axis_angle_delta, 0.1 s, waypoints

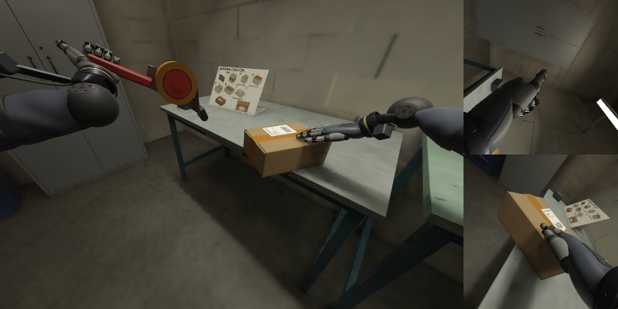R 565 -339 857, 13 9 -99, 76 64 15, 30, tips 55 104 75, 27 145 96, 4 152 103, -18 145 97, -40 123 85. L 604 279 1188, 64 -13 76, -61 -69 40, 0, tips 65 -95 80, 22 -42 66, 5 -40 66, -11 -38 65, -28 -41 69. Base. Head -3 34. Camera 136 -4 1156, 83 -4 -56, -5 -100 0

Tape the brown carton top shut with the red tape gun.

right position: -3.7 -2.5 -1.6; rotation: -0.50 0.85 0.12 5.5; gripper: 1.6; thumb: 0.0 0.0 0.0; index: 0.0 0.1 0.0; middle: 0.6 -1.8 1.6; ring: 0.0 0.0 0.0; little: 0.0 0.0 0.0
left position: 0.5 -0.3 0.0; rotation: -1.00 0.05 0.00 1.0; thumb: -0.2 -0.1 0.0; index: 0.0 -0.1 -0.3; middle: 0.0 -0.1 -0.3; ring: 0.0 -0.1 -0.3; little: 0.0 -0.1 0.0
base: 1.9 0.0 1.9
head: -0.6 0.1
